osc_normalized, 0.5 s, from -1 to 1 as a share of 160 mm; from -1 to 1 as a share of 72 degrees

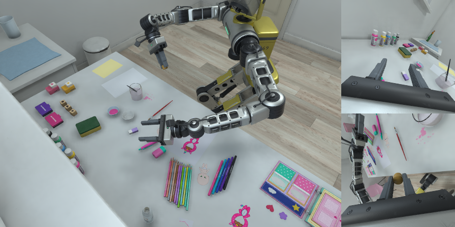R 439 190 158, -32 62 -71, 41 -59 -70, 24. L 528 536 105, 97 -14 -21, -10 -98 16, 60. Camera 430 1083 837, -1 -65 -76, -100 3 -1

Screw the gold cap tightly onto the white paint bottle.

[0.053, -0.132, 0.002, -0.151, -0.090, 0.029, 0.67, 0.001, 0.458, -0.098, -0.001, 0.034, 0.238, -0.10]
